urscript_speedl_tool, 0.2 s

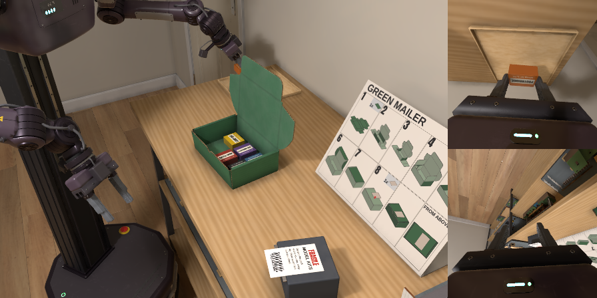R -292 720 773, 50 82 -28, 48 0 88, 60. L 20 750 1537, 47 87 17, -35 0 94, 54. Base. Camera 860, -4 59 81, 100 6 0

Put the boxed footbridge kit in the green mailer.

speedl(in_tool([0.001, -0.002, 0.000, 0.00, 0.00, 0.00]), a=5) # right
rq_move(116) # right
speedl(in_tool([0.168, -0.122, -0.112, -0.06, 0.01, -0.06]), a=5) # left
rq_move(140) # left
set_base([0.000, 0.000, 0.00])
